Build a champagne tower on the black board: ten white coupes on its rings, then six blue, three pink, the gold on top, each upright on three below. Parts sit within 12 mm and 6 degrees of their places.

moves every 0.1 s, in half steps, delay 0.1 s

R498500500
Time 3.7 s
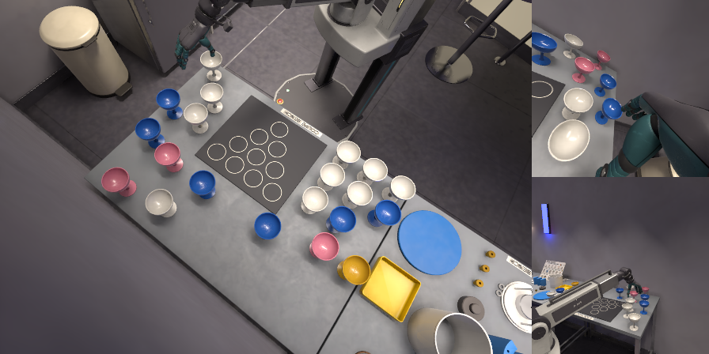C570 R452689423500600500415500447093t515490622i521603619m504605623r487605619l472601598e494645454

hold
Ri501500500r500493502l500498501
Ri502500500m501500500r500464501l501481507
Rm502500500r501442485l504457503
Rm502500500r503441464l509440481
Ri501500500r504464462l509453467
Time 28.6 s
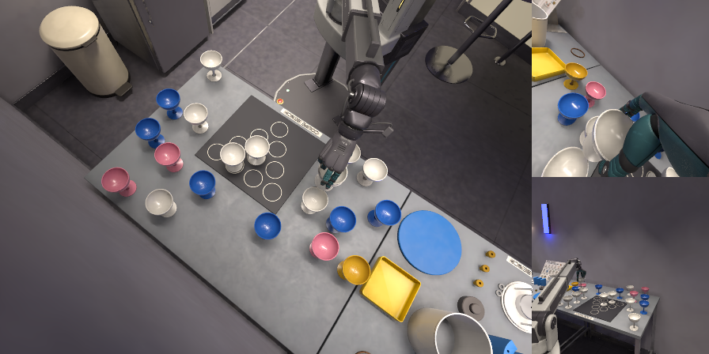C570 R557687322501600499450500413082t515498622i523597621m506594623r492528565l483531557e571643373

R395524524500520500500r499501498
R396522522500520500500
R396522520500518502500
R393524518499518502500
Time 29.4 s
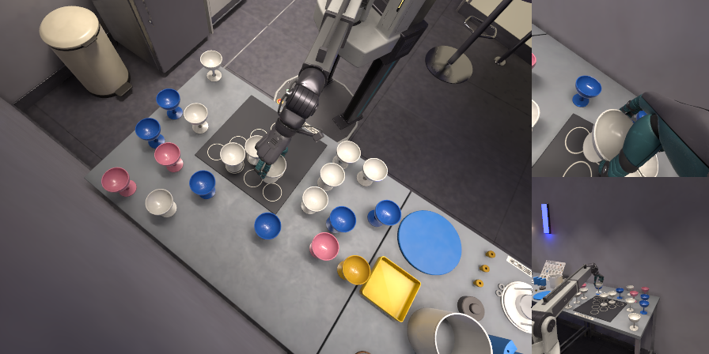C570 R513699331501600498428500431082t515498622i523597621m506594623r492529564l483531557e539653377

R433554513500514502500
R459550507499510502500
R481536506499506502500
R493518504
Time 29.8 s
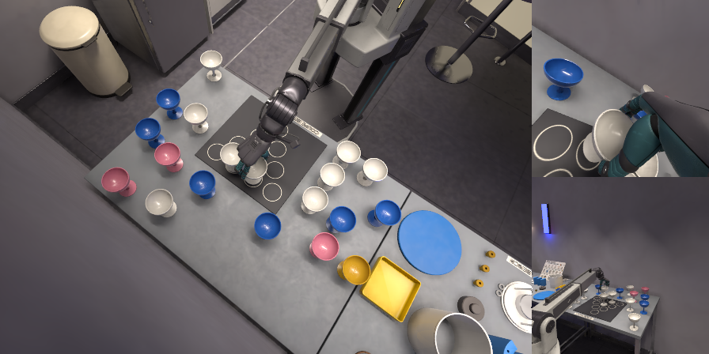C570 R503709332501600497423499436082t515498622i523597621m506594623r492529564l483531557e532661377

R499506502
hold
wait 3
R500500502
hold
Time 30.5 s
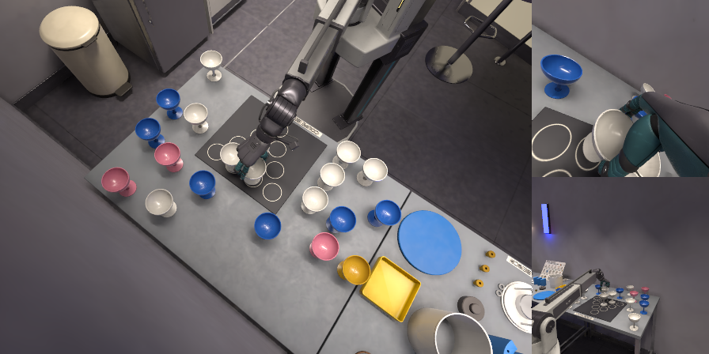C570 R503710333500600497423498437082t515498622i523597621m506594623r492529564l483531557e532663377

hold
hold
R498510500501500496500
R497522503501500494500
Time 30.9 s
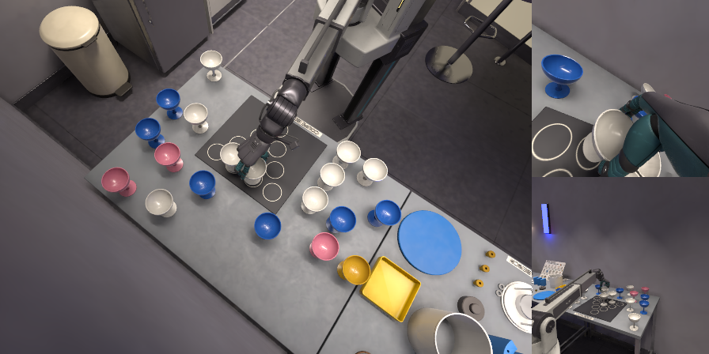C570 R503711333501600498423499437082t515498622i523597621m506594623r492529564l483531557e532664377

R496532501
R496532501500500498500t500508500i500497501m500497500
R498524500t500503500i500499500m500499500r500500499
R499514502t500499500i500501500m500501500r500500499l500500499
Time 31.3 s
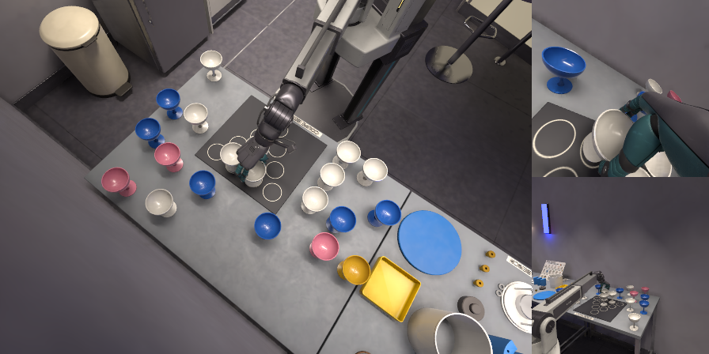C570 R503717333503600498423501437082t515498622i524597621m506594623r492529564l483531557e531668377

Rr499500500l499500500
Rt500499500i500501500m500501500r499500500l500500501
Rt500499500i500501500m500502500r500500501l501500501
Rt500497500i500503499m500504500r501500500l501500500
Rt500496500i500504499m500504500
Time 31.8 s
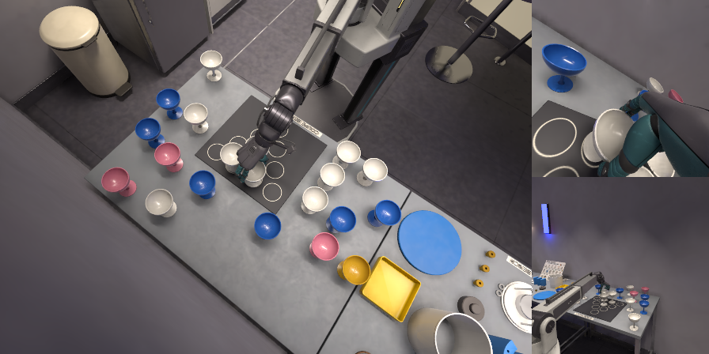C570 R503719333503600498423501437088t515495622i524600620m506597623r492528565l483531557e531669377

Ri500502499m500505500r500500502l500500502
R498498500m500504500r499501505l500500505
R499488502m500503500r499501505l500501510
R503476503t500498500i500502500m500504500l500500505
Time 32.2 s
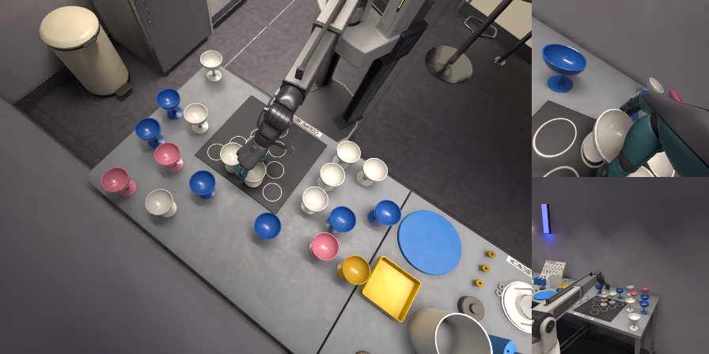C570 R503718333503600498423501437093t515492622i524602619m506602623r492529570l482531562e531669377

R509460502500492500500r500502505l500500506
R519450502500484500500r500502505l500500505
R543446500500476500500r500501503
R570450500502470500500r500501503
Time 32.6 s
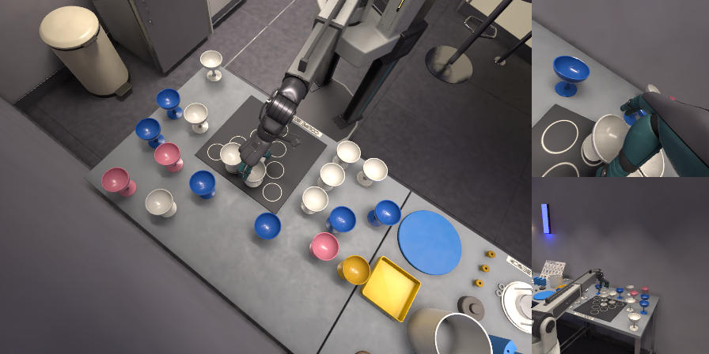C570 R508708333503600498430501429093t514490622i524604619m506605623r492531576l482531568e534660379

R586462501502466501500r500500502l500501502
R595478501500466502500
R597494502500468500500l500501502
R597504502500468498500
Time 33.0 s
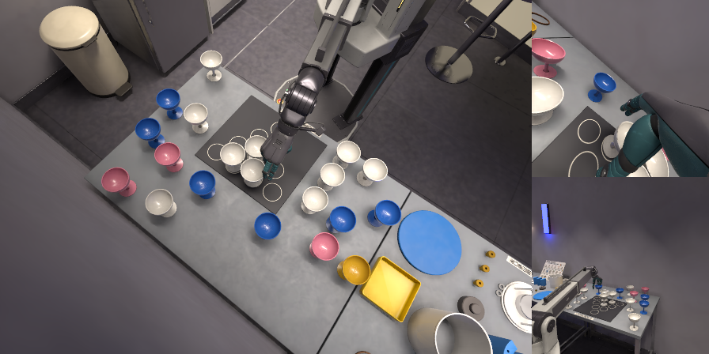C570 R528703333502600500449501414093t514490622i524604619m506605623r492531578l482532570e547656383

R596510498500466500500
R600514496500466500500
R600518496502468500500
R598522496502468500500
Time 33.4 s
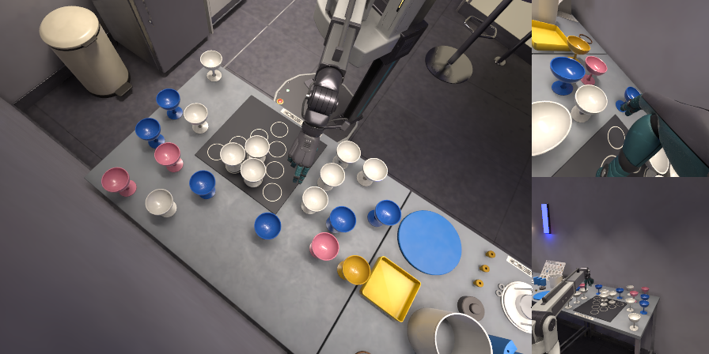C570 R550706332501600501471501404093t514490622i524604619m506605623r492531578l482532570e560659384

R596524496500466500500
R592524499500468500500
R576522501500474498500
R555520500500482498500
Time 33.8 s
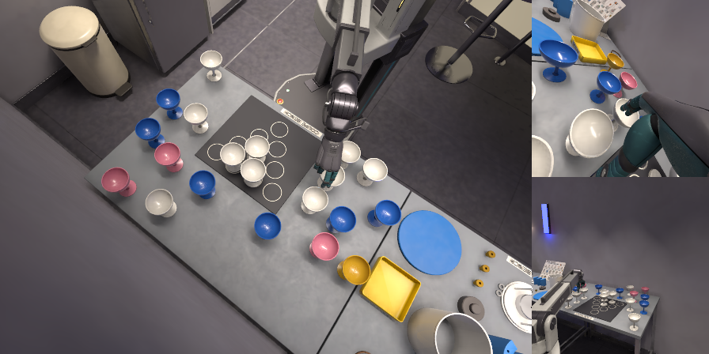C570 R569711332500600501494501400093t515490622i524604619m506605623r492531578l482532570e572663384

R529516500500490498500
R511510502
R500504502
hold
